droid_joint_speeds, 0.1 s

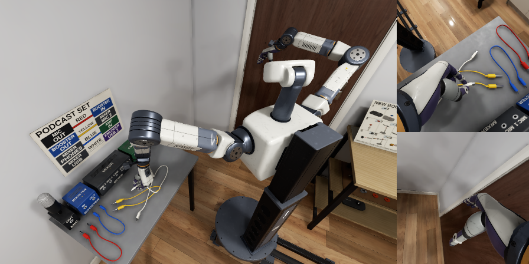R joints -10 127 30 102 112 -64 31, 516 -341 452, 0 0 -100, 100 0 0, 96, tips 15 -12 123, 21 106 124, 4 106 125, -13 107 122, -28 104 102. L joints -13 124 -40 113 98 -48 -131, 269 615 90, 29 53 -79, 79 33 51, 0, tips 18 -38 123, 18 -56 124, 6 -46 63, -10 -43 56, -22 -42 51. Torso joints 650. Base. Camera -331 564 939, 66 -33 -68, -45 -89 0

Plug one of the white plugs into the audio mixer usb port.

[0.00, 0.01, 0.00, 0.00, 0.00, 0.00, 0.00, 0.00, 0.000, 0.000, 0.000, 0.000, 0.000, 0.000, 0.000, 0.000, 0.000, 0.000, 0.000, 0.000, 0.000, 0.000, 0.000, 0.43, 0.07, -0.66, 0.23, -0.83, 1.07, -0.15, 0.99, 0.000, 0.000, 0.000, 0.000, 0.000, 0.000, 0.000, 0.000, 0.000, 0.000, 0.000, 0.000, 0.000, 0.000, 0.000, 0.000, 0.000, 0.000, 0.00]
